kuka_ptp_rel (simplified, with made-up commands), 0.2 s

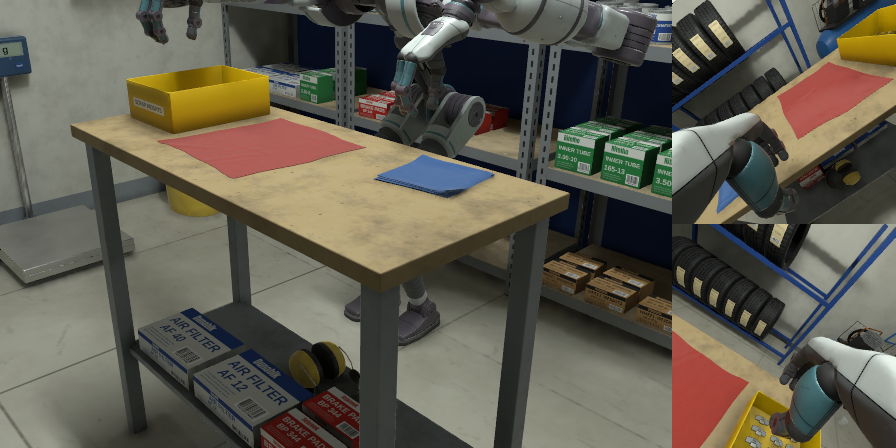R joints 127 16 -70 94 -124 100 -111, 796 112 1056, 0 0 -100, 100 -1 0, 48, tips 22 24 153, 30 92 155, 6 92 154. L joints -26 69 78 130 80 -72 17, 499 532 931, 0 0 -100, -100 5 0, 48, tips 21 -24 153, 30 -92 154, 6 -92 155. Torso joints 290. Camera 1535 1463 1256, -61 -69 -39, -75 66 -1

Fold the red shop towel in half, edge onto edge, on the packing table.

R: PTP_REL {A1 -0.65, A2 -2.25, A3 -1.23, A4 0.70, A5 -0.99, A6 0.82, A7 3.66}
R: GRIP(47.5)
L: PTP_REL {A1 0.33, A2 6.53, A3 -3.28, A4 -3.01, A5 -2.07, A6 2.58, A7 4.14}
L: GRIP(48.6)
